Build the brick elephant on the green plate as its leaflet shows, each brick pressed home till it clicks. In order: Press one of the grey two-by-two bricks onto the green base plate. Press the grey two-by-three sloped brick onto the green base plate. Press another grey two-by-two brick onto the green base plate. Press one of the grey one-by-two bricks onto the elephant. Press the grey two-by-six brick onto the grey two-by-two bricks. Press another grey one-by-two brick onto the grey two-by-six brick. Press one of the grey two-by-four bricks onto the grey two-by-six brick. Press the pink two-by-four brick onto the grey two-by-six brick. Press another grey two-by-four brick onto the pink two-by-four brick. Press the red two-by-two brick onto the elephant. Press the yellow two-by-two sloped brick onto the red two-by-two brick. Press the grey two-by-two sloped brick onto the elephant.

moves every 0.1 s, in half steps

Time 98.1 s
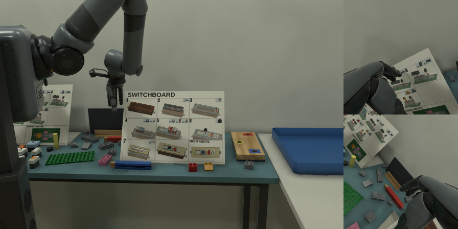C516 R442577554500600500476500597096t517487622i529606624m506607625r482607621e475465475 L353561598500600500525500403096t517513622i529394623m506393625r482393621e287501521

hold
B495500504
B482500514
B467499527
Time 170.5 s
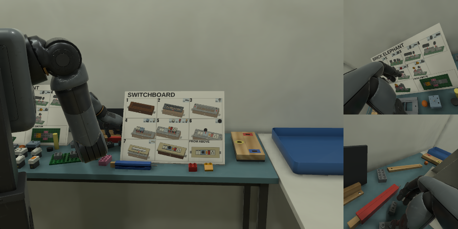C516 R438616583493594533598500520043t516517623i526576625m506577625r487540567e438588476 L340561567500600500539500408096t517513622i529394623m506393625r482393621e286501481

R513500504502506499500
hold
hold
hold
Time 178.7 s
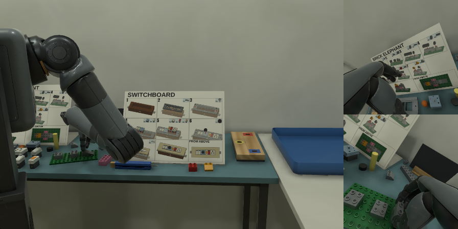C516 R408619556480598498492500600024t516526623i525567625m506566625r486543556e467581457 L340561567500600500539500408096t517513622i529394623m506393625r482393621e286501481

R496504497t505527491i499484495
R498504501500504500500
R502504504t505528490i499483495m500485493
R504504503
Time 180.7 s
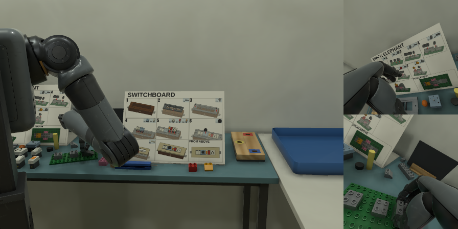C516 R408621556480598500499499600020t515528623i525568625m506561623r486543556e464582454 L340561566500600500539500408096t517513622i529394623m506393625r482393621e286501481

Rt506535485
R500500500500500500500
hold
hold
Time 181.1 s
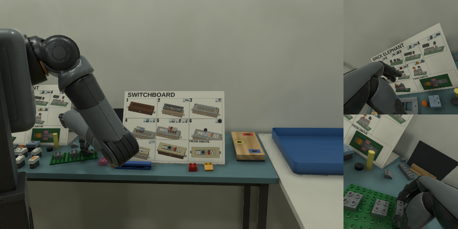C516 R408620556480598500499500600020t514528622i525568625m506561623r486543556e464582455 L340561566500600500539500408096t517513622i529394623m506393625r482393621e286501481

Rt507534486i498477492m500486493
Rt506527490i498481494m500489495
Rt503515496i499489497m500494497
R501498497t500502500i500499500m500499500
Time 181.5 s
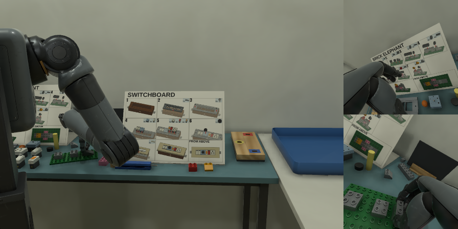C516 R408621556480598500499500600021t515528623i525569625m506561624r486543556e464582455 L340561567500600500539500408096t517513622i529394623m506393625r482393621e286501481

Rt500499500i500501500m500501500
R500498500t500499500i500501500m500502500
Rt500499500i500501500m500503500
Rt500498500i500502500m500503500
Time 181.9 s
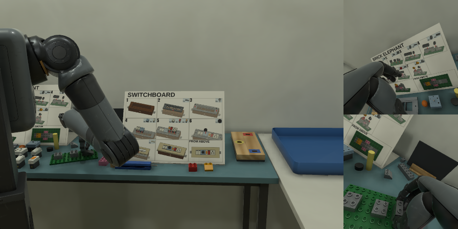C516 R408620556480598500499500600025t515525623i526571625m506563624r486543556e464582455 L340561567500600500539500408096t517513622i529394623m506393625r482393621e286501481

Rt501493500i501507499m500511500r500499503
Rt501492500i501508499m500513500r500497506
Rt502494501i500504500m500510501r500497506
Rr500499506
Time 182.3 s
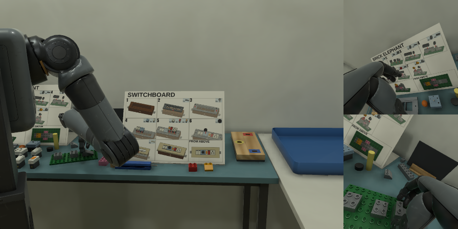C516 R408620556480598500499500600042t516518623i526578625m506575624r487541561e465582455 L340561567500600500539500408096t517513622i529394623m506393625r482393621e286501481

Rt501499500r500500505
hold
hold
hold
R500494500499500494500
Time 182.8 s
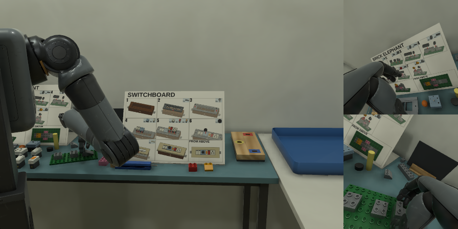C516 R408620556480598500499500600043t517517623i526577625m506576625r487541566e465582455 L340561567500600500539500408096t517513622i529394623m506393625r482393621e286501481

R497486499499500485500
R496478500500500478500
R496472500500500473500
R494476501500500478500t500505501i499494500m500495500
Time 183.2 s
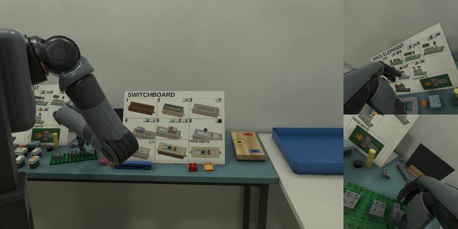C516 R408617556492600500499500600043t517517623i526577625m506576625r487541566e463582460 L340561567500600500539500408096t517513622i529394623m506393625r482393621e286501481

R491486505501500488500
R490496507t500505500i499493499m500495500
R489500505t500506500i499493500m500495500
R491502505t500505500i499494500m500495500
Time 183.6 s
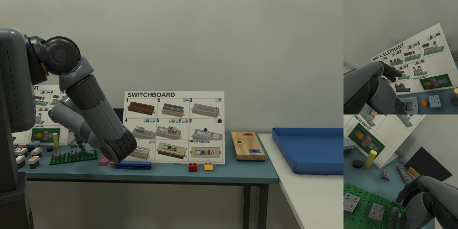C516 R406614557500600500500500600030t517523624i526569625m506570625r487541566e462583464 L340561567500600500539500408096t517513622i529394623m506393625r482393621e286501481

R495504503t500505500i500495500m500495500
R498506501t500505500i499493500m500495500
Rt500506500m500495500
Rt500506500i499494500m500495500
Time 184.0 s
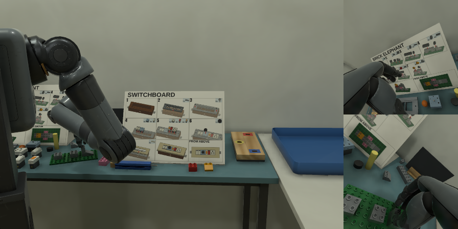C516 R405615558500600500499500600016t517530624i525561625m506564625r487541566e461583464 L340561567500600500539500408096t517513622i529394623m506393625r482393621e286501481

Rt500506500i499493500m500495500
Rt500506500i499493500m500494500
R500502500t500501499i499494499m500494499
R501512497m500497499
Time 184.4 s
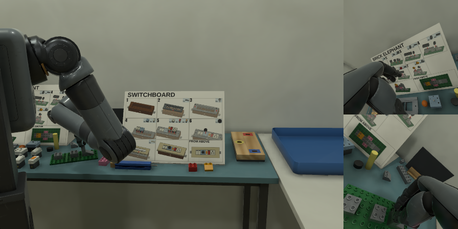C516 R405615558500600500499500600005t517535624i524554625m506559625r487541566e461583464 L340561567500600500539500408096t517513622i529394623m506393625r482393621e286501481

R500520496t502518494i499491496m500492496r500500499
R500518496t501518494i499493497m500493496r500500497
hold
R499516498t501518494i500497499m500491496r500500497
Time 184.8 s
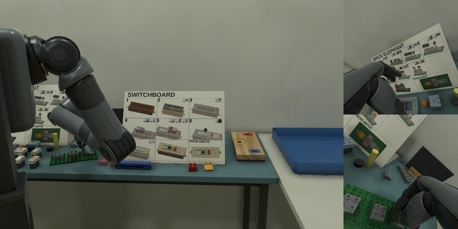C516 R405616557500600501500499600002t517535624i524547623m506559624r487541564e461583463 L340560566500600500539500408096t517513622i529394623m506393625r482393621e286501481

Rt502519494
R498516501t502520493i500496498m500490496r500501498
R499518503
R496516500t502522492i500495498m500489496
R495516498
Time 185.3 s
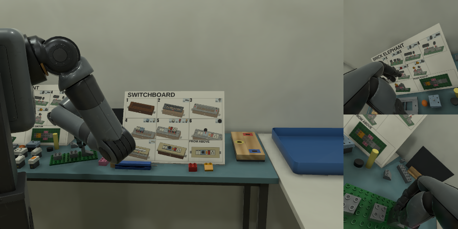C516 R405616557501600500500500600001t517536624i523547622m506559625r487542561e461584463 L340560566500600500539500408096t517513622i529394623m506393625r482393621e286501481

R497516495t502524491i500494498m500488495r500500499
R501516493
R504516495t503525489i499493496m500486494r500500499
R504516500
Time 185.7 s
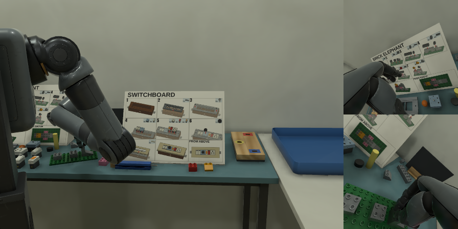C516 R405616557500600501500499600000t517536624i523547623m506560625r487542560e461583463 L340561566500600500539500408096t517513622i529394623m506393625r482393621e286501481

R503518501t503526488r500500499
R499518503
Rt503529487i499492496m500485493
hold
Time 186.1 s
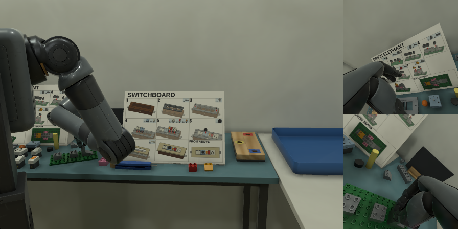C516 R405616557500600501500499600000t517536624i523546622m506560624r487542560e461584463 L340560566500600500539500408096t517513622i529394623m506393625r482393621e286501481

Rt504531486i499491496m500484493r500500499
hold
R500514500
R500506500t502522491i500499498m500489495r500500502
R500496500t501505497i501510501m500498498r500499505
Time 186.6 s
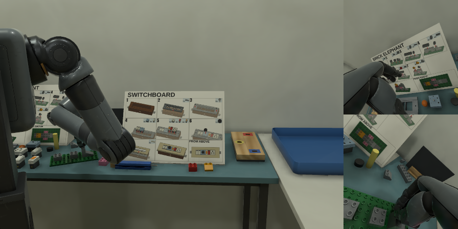C516 R405617557500600500500500600000t516542622i524550623m506552621r487541560e461584463 L340561566500600500539500408096t517513622i529394623m506393625r482393621e286501481

R500492500t500491501i501511501m500508502r500498507
R500490500t501488502i501512501m500512503r500499505
R499492498t500490502m500507502r500500503
R500492500
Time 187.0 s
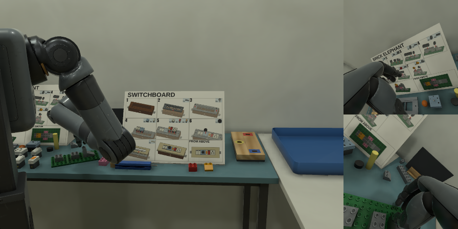C516 R405615557500600500499500600016t517531623i525563624m506564624r487540566e461584463 L340561566500600500539500408096t517513622i529394623m506393625r482393621e286501481

R501480502
R500470513500504500500t500497500i500503500m500503500
R499472546500516500500t500494500i501506500m500506500
R497484578500528500500t500497500i500503500m500503500
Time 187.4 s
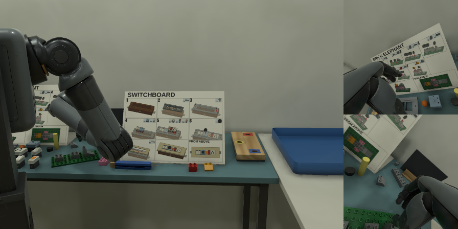C516 R405609564500600500508500600025t517526623i525568624m506568624r487540566e458584468 L340561566500600500539500408096t517513622i529394623m506393625r482393621e286501481

R496500601500538500500t500493500i501506500m500506500
R497514612500546500500t500492500i501507500m500507500e430496592
R497518612502550499500m500507500e427486594
R498518609502548499500e425476590
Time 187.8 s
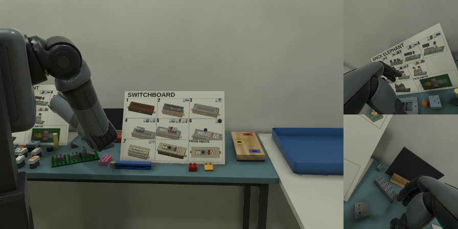C516 R404612588499600499541501591040t517519623i526575624m506575625r487540566e443584488 L340561567500600500539500408096t517513622i529394623m506393625r482393621e286501481

R496518597502540499500e434470581
R497516581502530499500
R500510556504518498500
R502506535504510498500
